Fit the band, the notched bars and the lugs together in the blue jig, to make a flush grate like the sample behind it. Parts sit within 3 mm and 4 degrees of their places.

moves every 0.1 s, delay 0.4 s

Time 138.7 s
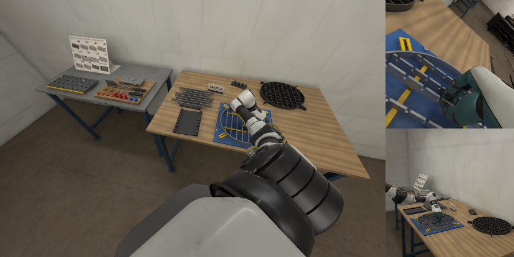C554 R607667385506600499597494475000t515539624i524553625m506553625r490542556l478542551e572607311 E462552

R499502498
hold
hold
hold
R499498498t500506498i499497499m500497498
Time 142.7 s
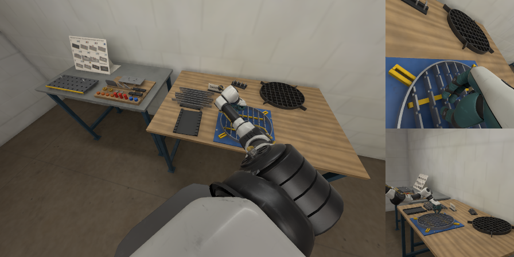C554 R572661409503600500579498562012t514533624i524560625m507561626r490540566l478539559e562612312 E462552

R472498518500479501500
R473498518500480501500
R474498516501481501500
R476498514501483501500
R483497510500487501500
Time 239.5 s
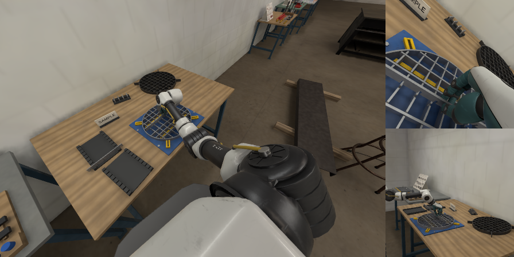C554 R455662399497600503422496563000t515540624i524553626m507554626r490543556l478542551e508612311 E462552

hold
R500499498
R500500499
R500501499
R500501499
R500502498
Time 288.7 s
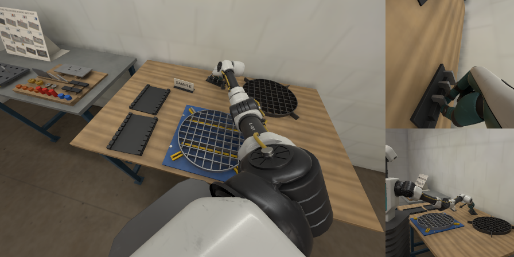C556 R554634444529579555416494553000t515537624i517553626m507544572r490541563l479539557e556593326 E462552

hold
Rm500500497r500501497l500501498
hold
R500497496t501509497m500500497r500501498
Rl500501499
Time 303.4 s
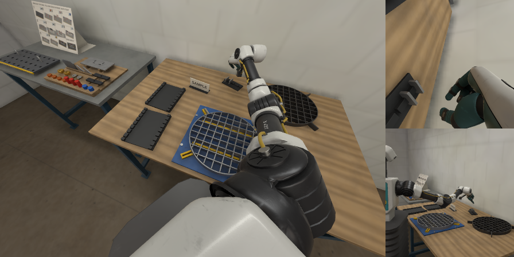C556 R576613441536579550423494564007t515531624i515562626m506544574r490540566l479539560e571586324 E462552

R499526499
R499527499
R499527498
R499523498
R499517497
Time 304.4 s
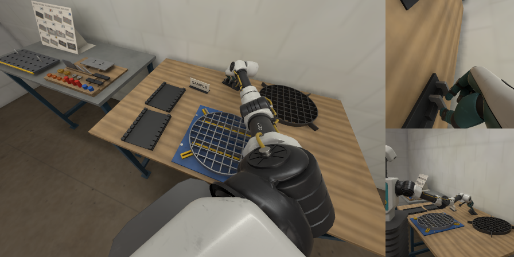C556 R575634442536579550423494564007t515531624i515562626m506544574r490540566l479539560e564590325 E462552

Rt500505500i501494500
hold
Rt500505500i501493500
Rt500504500i501493500
Rt500504500
Rt500502499
Rt501507497i501492497m500500498r500500498l500500498
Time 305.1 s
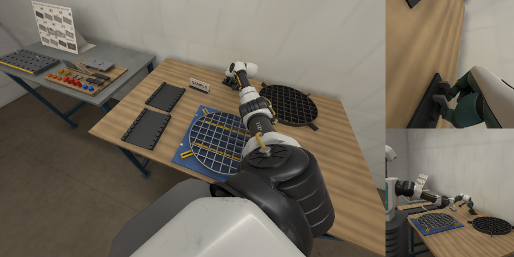C556 R575634442536579550423494564000t515535624i516557626m506544574r490540566l479539560e564590325 E462552

Rt501509497i501490496m500500497r500500497l500500497
Ri501491496m500500497r500500497l501500497
Rt501510497i502491497m500500497r500500497l501500497
Rm500500497r500500497
Rt501509497m500500497r500500497l500500498
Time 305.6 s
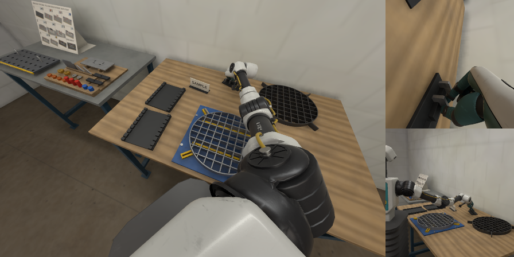C556 R575634442536579550423494564000t515537624i516554626m506544573r490540565l479539559e564590325 E462552

Rm500500497r500501497l500500498
hold
Ri501490496m500500497r500501497l500501498
hold
R499496496m500500497r500501498l500501498
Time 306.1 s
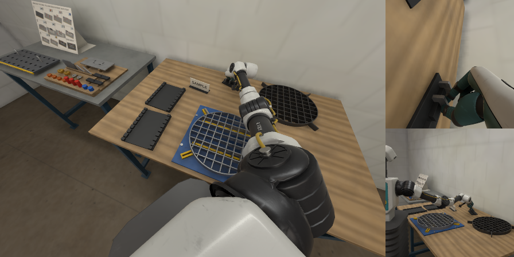C556 R575634442536579550423494564000t515538624i517554626m506544567r490541559l479539554e564590325 E462552

hold
hold
Rm500501499r499502499l500501499
hold
hold
R500492497
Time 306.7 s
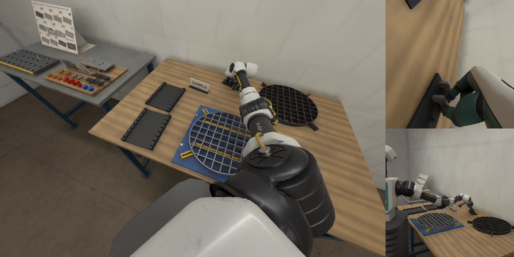C556 R575634442536579550423494564000t515537624i517554626m506544564r490542556l478541551e564590325 E462552

R500486497
R500477497
R499470495
R495464490500503500500
R489464483500506500500
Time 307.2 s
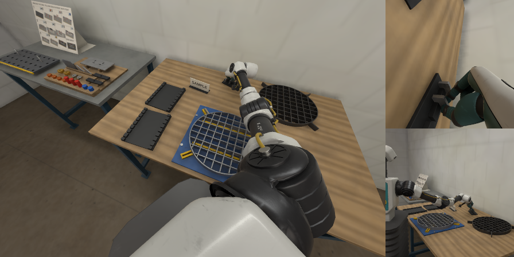C556 R575632442536579550423494564000t515537624i517554626m506545563r490543556l478542551e565590324 E462552

R483467473500510500500
R479473465500513500500
R475481457500516501500
R475489453501518501500
R476495450501519501500
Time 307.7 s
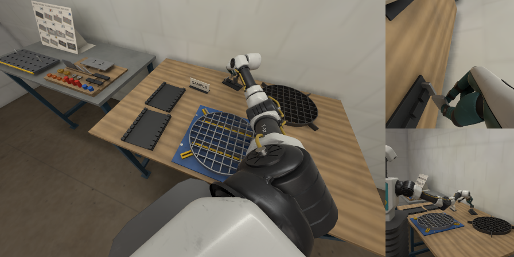C556 R573618438539578548427495568000t515537624i517554626m506545563r490543556l478542551e575591319 E462552

R478498450500519500500
R481498449500520500500
R484499448500520500500
R487499447499520500500
R489499447499520500500
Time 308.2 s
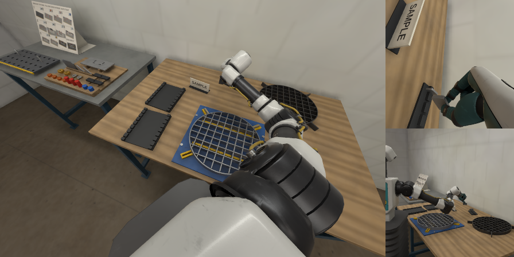C556 R561612416550578537449493585000t515537624i517553626m506545563r490543556l478542551e588591309 E462552

R491499450499518500500
R493499454499516500500
R496499465499513500500
R498499477499509500500
R499499488499505500500
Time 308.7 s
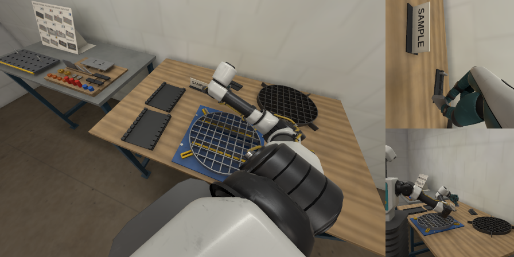C556 R554612390559578519479492597000t515537624i517553626m506545563r490543556l478542551e584603304 E462552

hold
hold
R499499499
hold
B499501501
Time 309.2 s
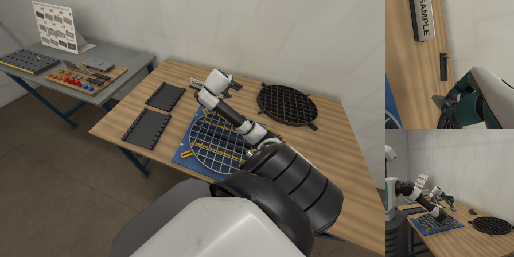C556 R553612377561579510495492600000t515537624i517553626m506545563r490543556l478542551e579610301 E462552

B494505505
B487511512
B479518520
B471524527
R499496496 B465529532
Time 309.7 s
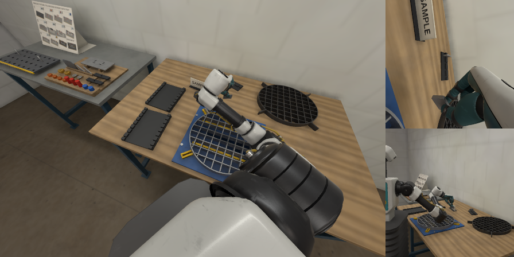C556 R553613377561579509495493600000t515537624i517553626m506545563r490543556l478542551e579610300 E462552

B460533537
B456536541
B452539544
B452539544
B451539545
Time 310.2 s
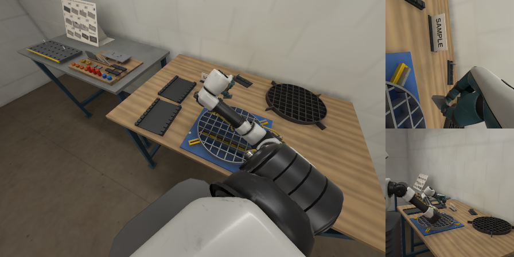C556 R553612376561579509495492600000t515537624i517553626m506545563r490543556l478542551e579610301 E462552

B452539544
B455536541
B460533538
B466529532
B471524527
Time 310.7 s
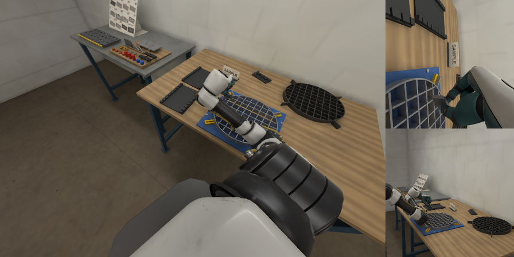C556 R554612377561579509495492600000t515537624i517553626m506545563r490543556l478542551e579610301 E462552

B478518520
B486512513
hold
hold
Rt502509497i501491497
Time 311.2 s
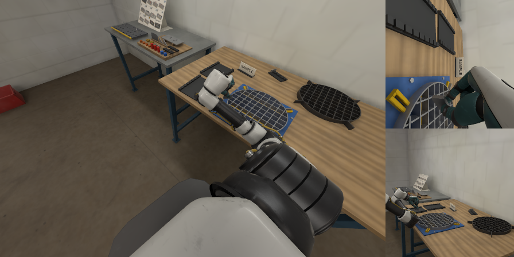C556 R554612378561579509495492600000t515537624i517553626m506545563r490543556l478542551e579610302 E462552

hold
hold
hold
hold
hold
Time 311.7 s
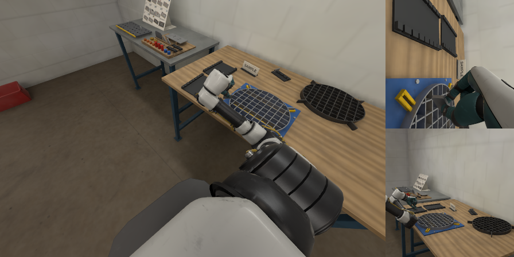C556 R554612377561579509495493600000t515538624i516554626m506545563r490543556l478542551e579610300 E462552

hold
R499502500
R499507499500501500500
R500514500
R501519500500502500500
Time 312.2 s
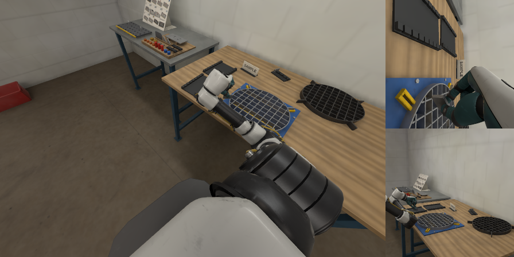C556 R553612377561579509495492600000t515538624i516554626m506545563r490543556l478542551e579610301 E462552

R502522501500502500500
R501521501501502500500
R501516501501502500500
R500512500
hold
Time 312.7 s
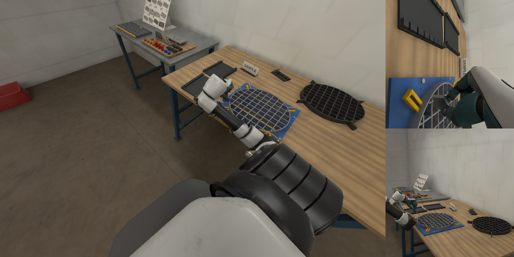C556 R554621378561579507498493600000t515538624i516554626m506545563r490543556l478542551e577614298 E462552

R499501499
hold
hold
hold
hold
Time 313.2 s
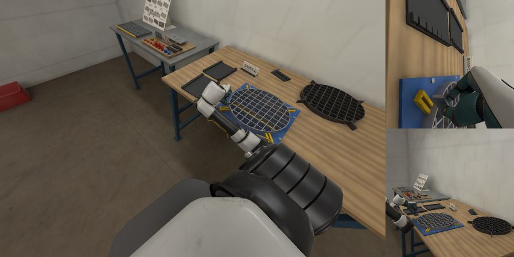C556 R554626378561579507499492600000t515538624i516554626m506545563r490543556l478542551e575616295 E462552

R499499500
R499499501
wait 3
R500499498
R500500498499499500500
R500501498499498500500
R500502498499498500500
R500503498
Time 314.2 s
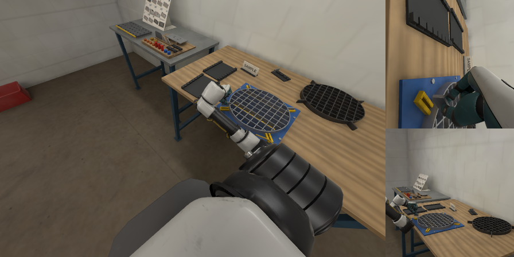C556 R554626378561579507499492600000t515538624i516554626m506545563r490543556l478542551e575617295 E462552

R500504499
R501505499
R501505499
R501504499
R501503499
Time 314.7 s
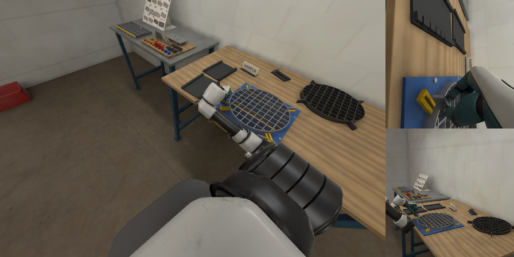C556 R555628378561579507497493600000t515538624i516554626m506545563r490543556l478542551e577616294 E462552

R500503499
R500504499
R499505499
R499505499
R499504499
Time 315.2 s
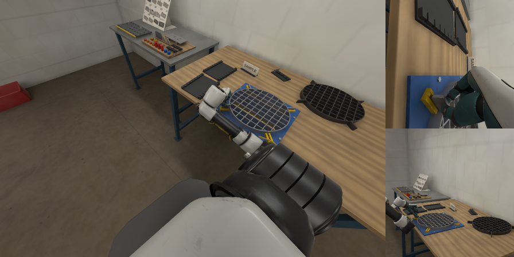C556 R556631378561579507497493600000t515538624i516554626m506545563r490543556l478542551e578616293 E462552

R499503499
hold
hold
hold
Rt501504499i501495499
